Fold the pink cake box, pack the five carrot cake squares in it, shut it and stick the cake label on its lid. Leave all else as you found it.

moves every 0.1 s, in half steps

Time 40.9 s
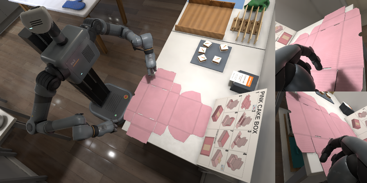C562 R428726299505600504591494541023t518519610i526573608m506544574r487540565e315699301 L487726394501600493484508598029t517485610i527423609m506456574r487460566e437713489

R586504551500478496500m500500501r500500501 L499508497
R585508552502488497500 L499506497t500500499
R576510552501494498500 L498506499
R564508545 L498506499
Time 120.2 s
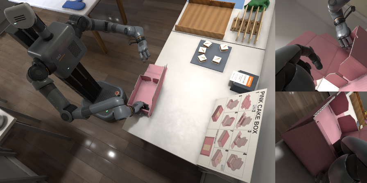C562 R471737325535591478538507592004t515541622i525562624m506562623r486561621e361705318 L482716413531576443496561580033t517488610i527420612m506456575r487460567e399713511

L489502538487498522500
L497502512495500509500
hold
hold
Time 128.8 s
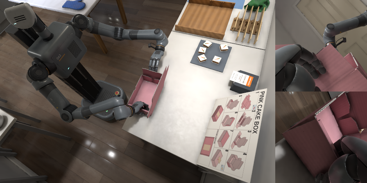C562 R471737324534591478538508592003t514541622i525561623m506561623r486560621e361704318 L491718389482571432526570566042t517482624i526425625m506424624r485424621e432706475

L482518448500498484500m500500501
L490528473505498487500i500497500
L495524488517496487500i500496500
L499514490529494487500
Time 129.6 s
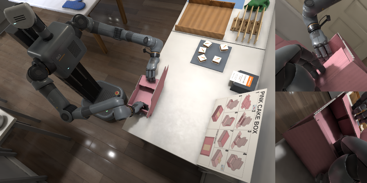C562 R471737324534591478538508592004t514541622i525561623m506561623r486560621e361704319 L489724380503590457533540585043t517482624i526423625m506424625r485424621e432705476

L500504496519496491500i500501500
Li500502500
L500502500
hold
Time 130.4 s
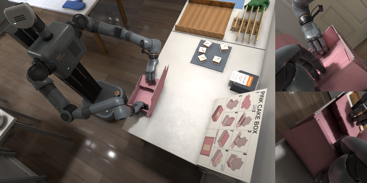C562 R471737325535591478538508592003t514542622i525562623m506561623r486560621e361704319 L489725380509594468535527590042t517483624i526424625m506424625r485424621e434703475

L505514496513500489500
L505514496513500489500i500502500
L505514496513502489500
L505514496513502489500i500503500
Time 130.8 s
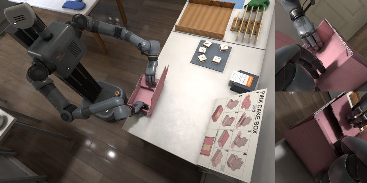C562 R471737325535591478538507592003t514542622i525562623m506561623r486560621e361704319 L490728379516596477537516591042t517483624i526424625m506424625r485424621e435701474

L505514496513500489500
L505512496513500489500
L505512499512500491500i500502499
L507514500512498491500
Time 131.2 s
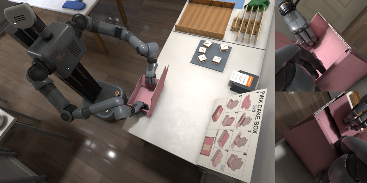C562 R471737325535591478538507592003t514542622i525562623m506561623r486560621e361704319 L491730378523596485538505592042t517483624i526425625m506424625r485424621e436700472

R500500500 L507514500514498492500
L507512500514498492500i500501500
Rt505530484m500493497 L507510500513498494500
L507512500513498494500
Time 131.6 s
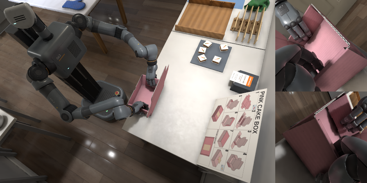C562 R471737325535591478538507592003t514542622i525562623m506561623r486560621e361704319 L492732379528596495537494593042t517483624i526425624m506424625r485424621e438698470

L508512498514498492500i500501501
L506512497514498492500
L505510496513496494500
L506510494513494494500
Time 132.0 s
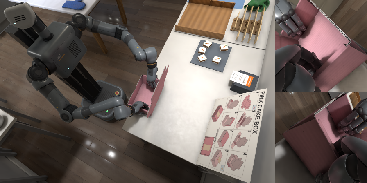C562 R471737325534591478538507592003t514542622i525562623m506561623r486560621e361704319 L494735378532595504535484592042t517483624i526424625m506424625r485424621e439697467

L506510497510496494500
hold
hold
L503502499504498498500t500498500i500502500m500502500r500502500
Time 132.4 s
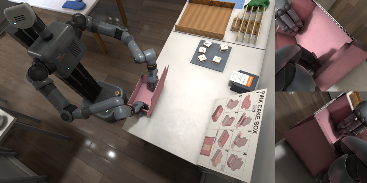C562 R471737325534591478538507592003t514542622i525562623m506561623r486560621e361704319 L495736378535593510532478592042t517483624i526424625m506424625r485424621e439696466

L504504498506498497500t500494500m500505500r500505500
L503504499506498497500i500501500m500501500
Lt500495500r500505500
Lt500495500m500499500r500505500
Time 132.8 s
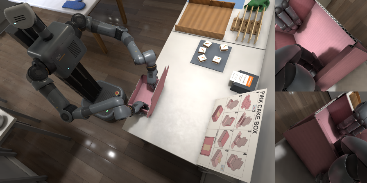C562 R471737325535591478538507592004t514542622i525562623m506562623r486560621e361704319 L495736378536592514531474592036t517477624i526424625m506426625r485429621e439695464

L501502503500500500500t500495500r500505500
Lt500495500r500499500
L502500504497500501500t500495500r500499500
L503502506488504500500t500495500
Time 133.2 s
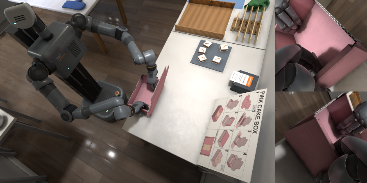C562 R471737325535591478538507592003t514542622i525562623m506562623r486560621e361704319 L495736378536592513531475592030t517471624i526424625m506425625r485429621e439696465

L505502508478508498500t500495500
L507502509470510499500t500495500
L507500509469510501500t500495500
L503498506479506499500t500495500
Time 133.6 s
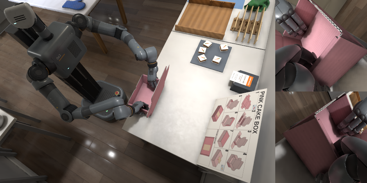C562 R471737325534591478538507592004t514542622i525562623m506561623r486560621e361704319 L496736378537593492537493592026t517466624i526423625m506425625r485428621e437700472

Lt500494498i500505499m500503499r500502499
Lt502481492i499514497m500507498r500504499
Lt504469485i498521495m500511497r500506498
L500498500t505466482i498523494m500512497r500506498
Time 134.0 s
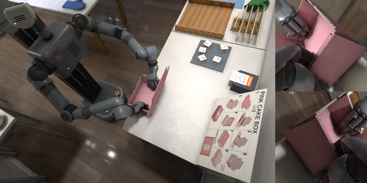C562 R471737324534591478538507592004t514542622i525562623m506561623r486560621e361704319 L496736378537592489538496592019t517462623i526426624m506427624r485429621e436700473

Lr500506499
Lm500510497
Lt505474486i499514496
Lr500504499
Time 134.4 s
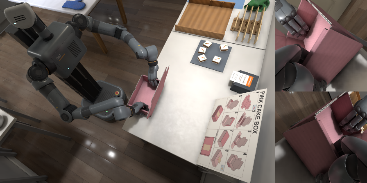C562 R471737324534591478538508592004t514541622i525561623m506561623r486560621e361704318 L497736379537592489538495592004t517454621i525435623m506433623r486433620e436700473

hold
L497498494508496495500r500505499
L496496491519492491500
L494496490525488489500
